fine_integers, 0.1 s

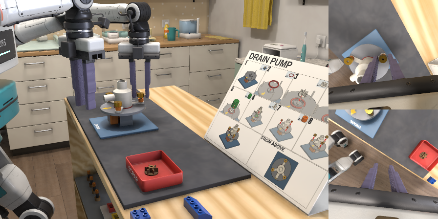R 446 -260 163, 0 0 -100, 71 -71 0, 34. L 581 -20 117, 0 0 -100, 100 -10 0, 31. Camera 613 -1081 416, 4 95 -32, 100 -4 0
44553,-26002,16272,-29022,-11980,27,3408,58083,-2014,11654,-23243,-21127,-32,3136

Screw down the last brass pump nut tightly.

44545,-26001,16261,-29022,-11979,33,3408,57984,-2010,11654,-18672,-25253,-29,3136
